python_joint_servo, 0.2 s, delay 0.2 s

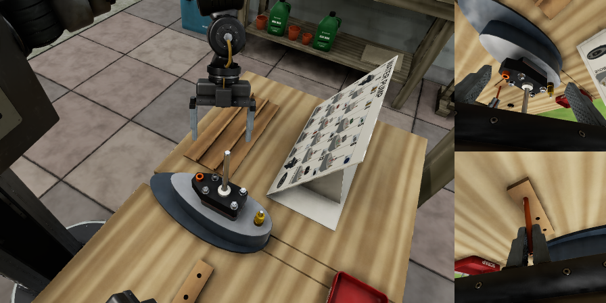R joints 89 29 -100 115 -56 -12 104, 495 -74 889, 17 40 -90, -92 39 0, 8. L joints 101 62 -92 123 -67 12 85, 466 285 994, 15 -41 -90, 94 34 0, 110. Torso joints 710. Base. Camera 602 -128 1468, -18 61 -77, 94 34 5
right.servo_j([1.559, 0.508, -1.744, 2.000, -0.971, -0.213, 1.822])
right.gripper.move(0.008)
left.servo_j([1.763, 1.088, -1.614, 2.146, -1.177, 0.203, 1.481])
left.gripper.move(0.110)
torso.move(0.710)
base.move(0.000, 0.000, 0.000)

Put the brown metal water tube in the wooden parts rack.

right.servo_j([1.547, 0.505, -1.748, 1.988, -0.964, -0.220, 1.809])
right.gripper.move(0.000)
left.servo_j([1.762, 1.088, -1.614, 2.145, -1.176, 0.203, 1.480])
